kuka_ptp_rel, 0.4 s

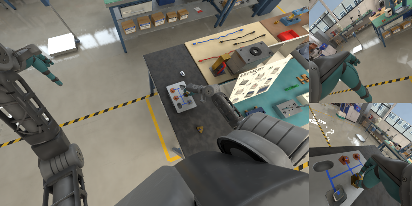R joints -38 23 26 112 54 -49 -37, 317 -443 64, 4 -1 -100, 97 24 3, 7, tips 15 33 124, 16 65 125, 7 45 63, -10 43 56. L joints 56 8 -19 92 14 -107 20, 642 154 478, 0 0 -100, -100 0 0, 96, tips 15 12 123, 21 -106 124, 4 -106 125, -13 -107 122. Torso joints 550. Base. Camera 202 -30 835, 25 -18 -95, -59 -81 0

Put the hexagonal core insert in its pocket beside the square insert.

R: PTP_REL {A1 0.62, A2 -0.69, A3 -0.16, A4 -0.62, A5 -0.30, A6 -0.08, A7 -0.74}
R: GRIP(0.0)
L: PTP_REL {A1 0.12, A2 -0.02, A3 0.01, A4 -0.05, A5 0.01, A6 -0.07, A7 -0.02}
SET_torso({t1 -0.9})
